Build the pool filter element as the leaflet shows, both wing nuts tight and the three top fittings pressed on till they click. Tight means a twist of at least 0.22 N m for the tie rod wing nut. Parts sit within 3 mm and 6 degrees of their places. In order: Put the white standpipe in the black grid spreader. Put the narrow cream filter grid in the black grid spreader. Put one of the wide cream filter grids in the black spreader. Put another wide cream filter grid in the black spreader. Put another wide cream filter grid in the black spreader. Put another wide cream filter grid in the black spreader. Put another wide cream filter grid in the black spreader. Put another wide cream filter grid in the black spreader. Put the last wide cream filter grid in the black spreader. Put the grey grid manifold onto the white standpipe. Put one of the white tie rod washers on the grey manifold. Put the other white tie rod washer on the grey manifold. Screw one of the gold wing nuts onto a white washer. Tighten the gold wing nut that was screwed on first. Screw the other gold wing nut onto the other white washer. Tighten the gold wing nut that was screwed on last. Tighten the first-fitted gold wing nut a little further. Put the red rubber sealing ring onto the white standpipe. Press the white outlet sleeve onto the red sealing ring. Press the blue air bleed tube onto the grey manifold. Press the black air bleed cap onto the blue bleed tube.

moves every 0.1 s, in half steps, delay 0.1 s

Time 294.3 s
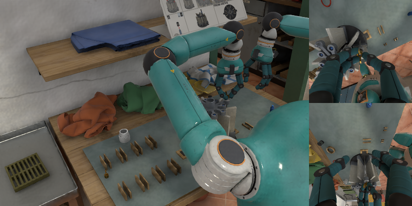C532 R593637502478597487552500414053t500464645i512535646m488535646e677597494 L563635478500600500598500479004t500512646i512490646m488493646e502582435

L501500504500594500500
L501500504500594500500
L501500504502594500500
L501500504502594500500
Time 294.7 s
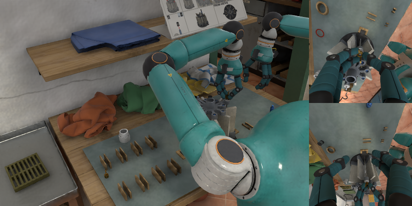C532 R593637502478597487552500414053t500464645i512535646m488535646e677597494 L562635478499600499568500427004t500512646i512490646m488493646e502585436

L503500503500594500500e501512504
L503500503500594500500e501510504
L503500503500592500500e501510504
L503500503500584498500
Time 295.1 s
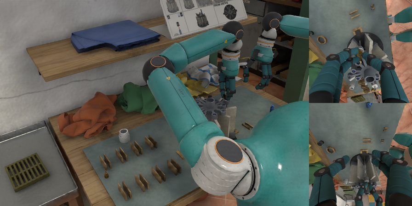C532 R593637503478597487552500414053t500464645i512535646m488535646e676598494 L562635478499600500504500400004t500512646i512490646m488493646e501589437

L502500502500574498500
L504500501500558500500
L504500501500538500500
L504500501500520500500
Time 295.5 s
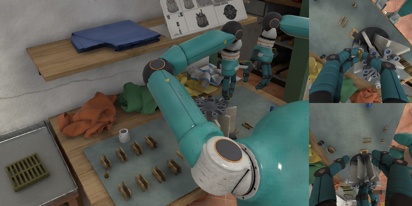C532 R593637503478597487552500414053t500464645i512535646m488535646e677598494 L562635478499600500456500410004t500512646i512490646m488493646e501591438

hold
hold
hold
hold
L504500501500516500500
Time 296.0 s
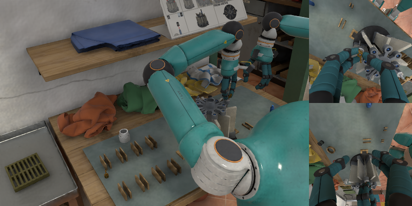C532 R593637503478597487552500414053t500464645i512535646m488535646e677598494 L562635478499600500451500413004t500512646i512490646m488493646e501592438

L504500501500534500500
L504500501500542498500
L504500501500540498500
L504500501500524500500
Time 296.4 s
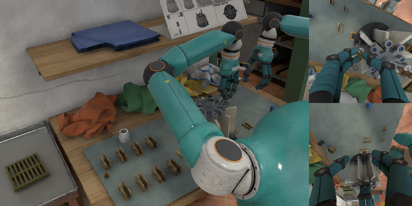C532 R593637503478597487552500414053t500464645i512535646m488535646e677598494 L562635478500600500432500427004t500512646i512490646m488493646e501593438

L504500499500508500500
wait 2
Lt500494497i500505498m500502499
Lt500501500i500501500m500501500
Lt500501500i500498500m500498500
Lt500502500i500497500m500497500
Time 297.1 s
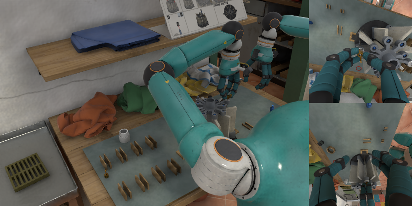C532 R593637503478597487552500414053t500464645i512535646m488535646e677598494 L562635478500600500427500432006t500514646i512489646m488493646e501593439

Lt500503500i500496500m500495500
Lt500507499i500492500m500488500
Lt500516499i500484501m500480500
Lt500512499i500487500m500484500
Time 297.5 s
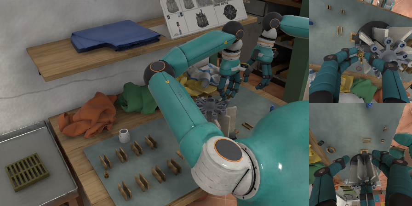C532 R593637503478597487552500414053t500464645i512535646m488535646e677598494 L563635478500600500427500432024t500522646i512481646m488482646e501593439

Lt500507500i500492500
Li500497500
hold
hold
L500500500500492500500
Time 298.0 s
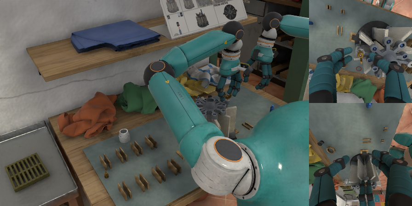C532 R593637503478597487552500414053t500464645i512535646m488535646e677598494 L562635478500600500427500432040t500529645i512473646m488472646e501593439

L500500500500476500500
L500500500500456500500
L500502500500436500500
L500502500500418500500
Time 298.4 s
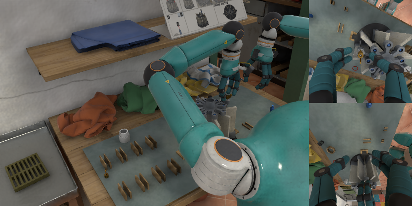C532 R593637503478597487552500414053t500464645i512535646m488535646e677598494 L562635478500600500440500420040t500529645i512473646m488472646e501593438

L500500500500404500500e498480492
L500498500500396500500e500476492
L500498500500394500500e501480494
L500498500502392500500e501480494
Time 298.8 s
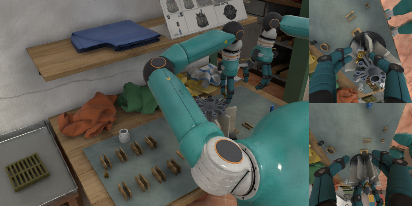C532 R593637503478597486552500414053t500464645i512535646m488535646e676598494 L562635478500600500505500400040t500529645i512473646m488472646e501589437

L500502500502392500500e501480494
L500502500500392500500
L500498500500392500500
L500500500500392500500
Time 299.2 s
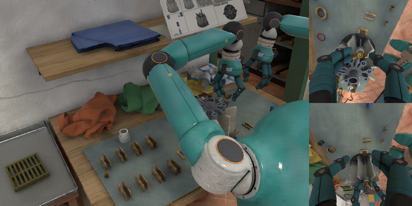C532 R593637503478597487552500414053t500464645i512535646m488535646e677597494 L562635478500600500575500434040t500529645i512473646m488472646e502585436

L500500500500392500500
L500500502500392500500e506474490
L500500500500392500500
L500498500502392500500
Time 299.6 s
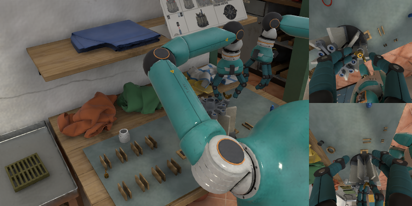C532 R593637503478597486552500414053t500464645i512535646m488535646e677597494 L562635478500600500600500508040t500529645i512473646m488472646e503581434

L500500500502392500500
L500500500500394500500
L500500500500394500500e512472489
L500500500500392500500e513470487
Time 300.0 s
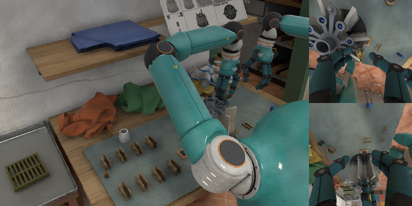C532 R593637503478597487552500414053t500464645i512535646m488535646e677598494 L562635478500600500555500584040t500529645i512473646m488472646e504574432

L500500500500392500500e512472489
L500500500500394500500e512474489
L500498500500392500500e513472487
L500502500500392500500e515474486
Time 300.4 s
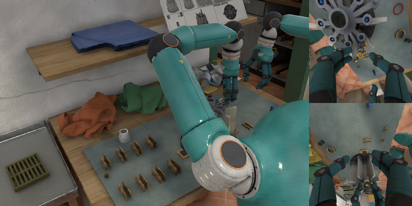C532 R593637503478597487552500414053t500464645i512535646m488535646e677597494 L562635478500600500487500599040t500529645i512473646m488472646e506569430

L500498500500392500500
L500500500500392500500
L500500500500394500500e510484492
L500500500500392500500e509488494
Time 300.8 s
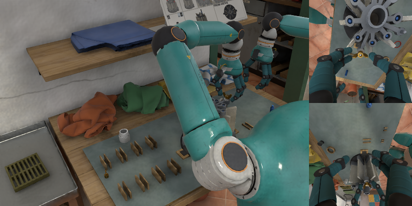C532 R593637503478597487552500414053t500464645i512535646m488535646e677598494 L562635478500600500414500551040t500529645i512473646m488472646e511563427

L500500500500392500500
L500500500500398500500
L500498500502410500500
L500498498500426500500
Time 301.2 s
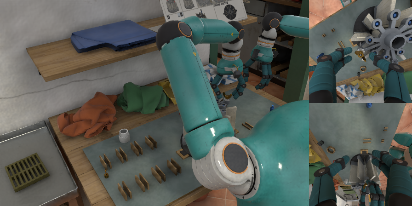C532 R593637503478597487552500414053t500464645i512535646m488535646e677598494 L562635478500600500401500485040t500529645i512473646m488472646e513560425

L500500498500446500500
L500500500500466500500
hold
hold
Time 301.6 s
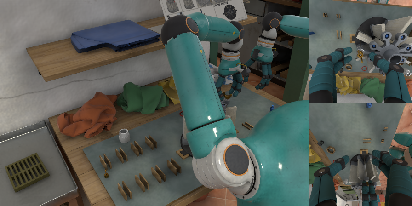C532 R593637503478597487552500414053t500464645i512535646m488535646e677598494 L562635478500600500416500445040t500529645i512473646m488472646e516557423

hold
Lt500495500i500505500m500504500
hold
Lt500495500m500504500
Lt500495500i500505500m500504500
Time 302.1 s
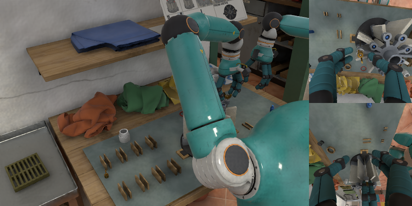C532 R593637503478597487552500414053t500464645i512535646m488535646e677598494 L562635478500600500417500444032t500525645i512476646m488475646e516557423

Lt500495500i500504500m500504500
Lt500495500i500504500m500504500
Lt500495500i500504500m500504500
Lt500495500i500504500m500504500
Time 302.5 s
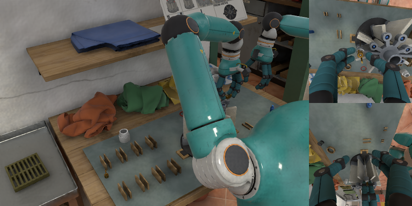C532 R593637503478597487552500414053t500464645i512535646m488535646e677598494 L562635478500600500417500444022t500519645i512481646m488479646e516557423

Lt500495500i500504500m500504500
Lt500495500i500504500m500504500
Lt500495500i500504500m500504500
Lt500501500i500504500m500504500
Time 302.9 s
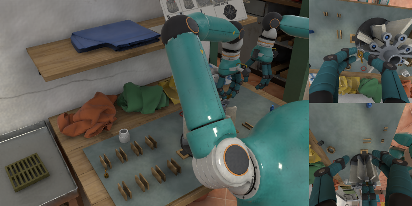C532 R593637503478597487552500414053t500464645i512535646m488535646e677598494 L562635478500600500417500444013t500514646i512485646m488484646e516557423

Li500505500m500504500
Li500499500m500504500
Li500499500m500504501
Lm500504501
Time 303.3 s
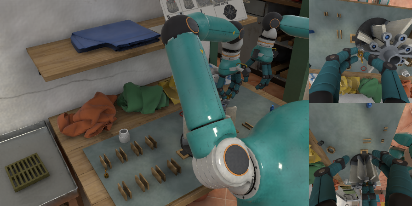C532 R593637503478597487552500414053t500464645i512535646m488535646e677598494 L562635478500600500417500444011t500516646i512487647m488488646e516557423

Lt500499500m500505500
Lm500506500
Lt500495498i500504498m500503498
Lt500493497i500506498m500505497
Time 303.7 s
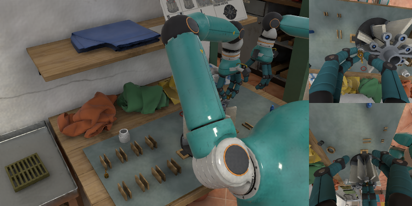C532 R593637503478597487552500414053t500464645i512535646m488535646e677598494 L562635478500600500417500444008t500515645i512487646m488492647e516557423

Lt500494498i500505499m500503498
Lt500494498i500505499m500504498
Lt500493497i500505498m500505497
Li500506498
L500500500500502500500t500492497m500506498
L502500500500514500500
L502500500500530500500
L500500500500552500500
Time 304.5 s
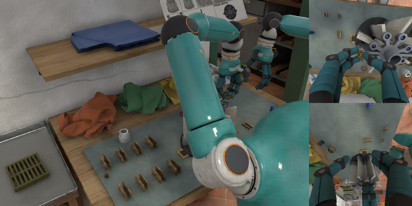C532 R593637503478597487552500414053t500464645i512535646m488535646e677598494 L562635478500600500415500448006t500514645i512488646m488493646e516557423

L500500500500570500500t500491496i500507497
L500500500500584500500t500492497i500506498m500504498
L500500500500594500500
L500500500500600500500
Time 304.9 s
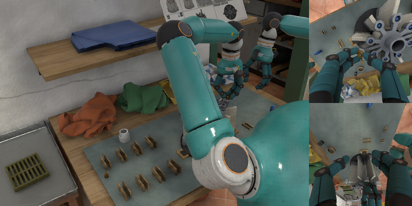C532 R593637503478597487552500414053t500464645i512535646m488535646e677598494 L562635478500600500400500494006t500514645i512488646m488493646e512561425

L500500500500602500500
L500500500500602500500
L500502500500600500500
L500502500500600500500e490520510
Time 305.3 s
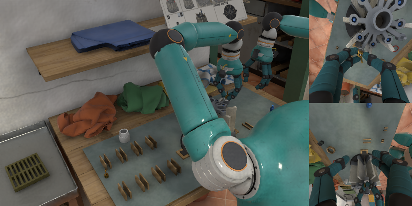C532 R593637503478597487552500414053t500464645i512535646m488535646e677598494 L562635478500600500430500571006t500513645i512488646m488493646e507569429

L500500500500602500500
L500500500500600502500i500508497
L500502500500600500500i500507497
L500502500500602500500
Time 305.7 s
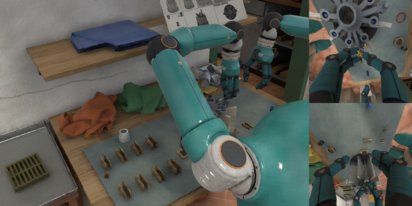C532 R593637503478597487552500414053t500464645i512535646m488535646e677597494 L562635479500600500488500599005t500513645i512488646m488493646e505572431

L500500500500602500500
L500500500500602500500
L500500500500602500500m500504499e495518507
L498500500500602500500e497516507
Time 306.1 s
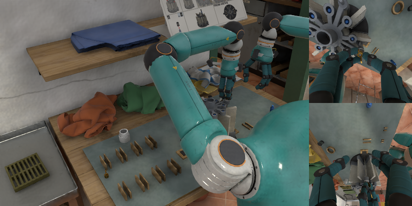C532 R593637503478597487552500414053t500464645i512535646m488535646e677597494 L563635478500600500559500580005t500513645i512488646m488493646e503578433

L500500500500600500500i500507497
L500500500500600500500
L500502502500602500500t500492497i500508497m500505498
L500500502500602500500t500491497i500509497
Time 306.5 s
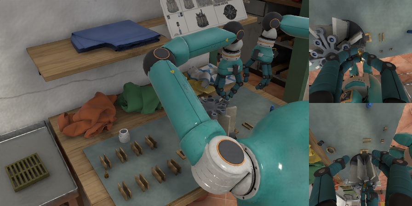C532 R593637503478597487552500414053t500464645i512535646m488535646e677598494 L563635478500600500598500518005t500513645i512488646m488493646e502582435

L500500502500600500500t500490496m500506497
L500502502500600500500i500510496e499512504
L500502502500602500500
L500500502500602500500m500505498
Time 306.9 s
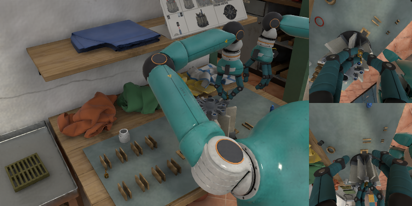C532 R593637503478597487552500414053t500464645i512535646m488535646e677598494 L562635478500600500584500446004t500513645i512489646m488494646e501586436

L500500502500600500500
L502502502500600500500
L502500502500602500500
L502500502500602500500
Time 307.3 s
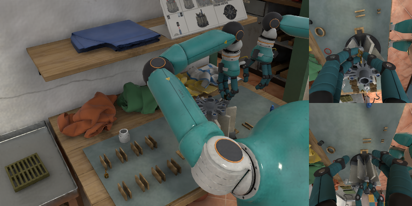C532 R593637503478597487552500414053t500464645i512535646m488535646e677598494 L562635478499600500515500401004t500513645i512489646m488494646e501591438

L502500502500600500500
L502500502498590500500
L504502501498580500500
L504500501500562498500e500502502
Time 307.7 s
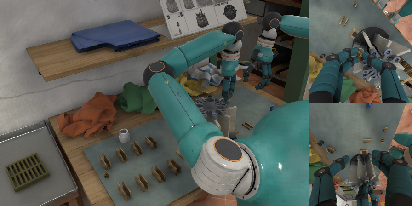C532 R593637503478597487552500414053t500464645i512535646m488535646e677598494 L562635478499600500454500411004t500513645i512489646m488494646e501594439

L504500499500542498500
L504500499500522500500
hold
hold
